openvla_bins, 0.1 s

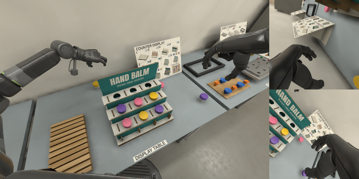R 274 -63 342, 19 56 81, -50 -66 57, 57, tips 15 11 124, 24 82 125, 7 83 125, -10 40 66, -21 39 60. L -234 -158 659, -12 13 98, -96 23 -15, 65, tips 15 -6 125, 24 -87 126, 6 -87 126, -10 -40 66, -21 -39 60. Base. Head 4 49. Camera 1474, 0 -66 -75

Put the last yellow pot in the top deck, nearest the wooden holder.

128 128 128 128 128 128 151 128 128 128 128 128 128 128 128 128 128 128 128 128 128 128 117 139 143 124 130 130 174 128 128 128 128 128 128 128 128 128 128 128 128 128 128 128 128 128 128 128 128
